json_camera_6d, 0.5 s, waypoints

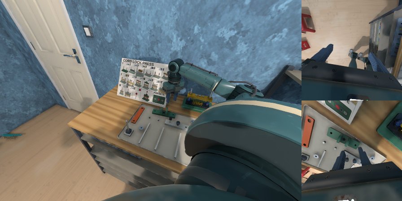R 125 -5 668, 0 79 61, 91 -25 32, 40. L -448 245 144, -14 71 69, 62 -48 62, 110. Base. Head -42 38. Camera 1358, 0 -79 -62
{"right": {"position": [0.125, -0.005, 0.668], "rotation": [-0.405, -0.561, 0.722, 0.915, -0.250, 0.318], "gripper": 0.040}, "left": {"position": [-0.448, 0.245, 0.144], "rotation": [-0.774, -0.512, 0.373, 0.619, -0.484, 0.619], "gripper": 0.110}, "base": [0.000, 0.000, 0.000], "head": [-0.734, 0.666]}

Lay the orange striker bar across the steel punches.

{"right": {"position": [-0.027, 0.011, 0.674], "rotation": [0.173, -0.608, 0.775, 0.985, 0.107, -0.135], "gripper": 0.040}, "left": {"position": [-0.448, 0.246, 0.144], "rotation": [-0.774, -0.512, 0.373, 0.619, -0.484, 0.618], "gripper": 0.110}, "base": [0.000, 0.000, 0.000], "head": [-0.732, 0.666]}
